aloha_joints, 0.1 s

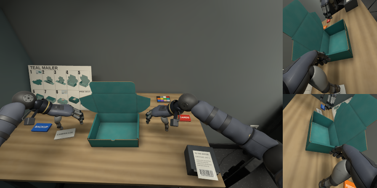R joints 53 35 -61 96 70 -61 -14, 539 -68 981, 0 1 -100, 45 89 1, 87, tips 15 -4 125, 21 98 125, 4 98 125, -12 99 122, -27 96 106. L joints 30 53 -19 84 88 -80 -57, 526 367 987, 0 0 -100, -44 90 0, 78, tips 15 0 124, 21 -93 125, 4 -93 125, -12 -94 122, -28 -95 107. Torso joints 801. Base. Camera 135 2 1523, 77 2 -64, 3 -100 0
[0.522, 0.930, -0.337, 1.467, 1.529, -1.399, -0.999, 0.81, 0.015, 0.000, 0.124, 0.021, -0.093, 0.125, 0.004, -0.093, 0.125, -0.012, -0.094, 0.122, -0.028, -0.095, 0.107, 0.931, 0.613, -1.069, 1.680, 1.217, -1.070, -0.236, 0.91, 0.015, -0.004, 0.125, 0.021, 0.098, 0.125, 0.004, 0.098, 0.125, -0.012, 0.099, 0.122, -0.027, 0.096, 0.106, 0.801, 0.000, 0.000, 0.000]

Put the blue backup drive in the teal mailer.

[0.444, 0.989, -0.275, 1.470, 1.538, -1.335, -0.943, 0.81, 0.015, 0.000, 0.124, 0.021, -0.094, 0.125, 0.004, -0.093, 0.125, -0.012, -0.094, 0.122, -0.028, -0.095, 0.107, 0.898, 0.693, -1.045, 1.748, 1.141, -1.058, -0.094, 0.90, 0.015, -0.004, 0.125, 0.021, 0.098, 0.125, 0.004, 0.098, 0.125, -0.012, 0.098, 0.122, -0.027, 0.098, 0.106, 0.801, 0.000, 0.000, 0.000]
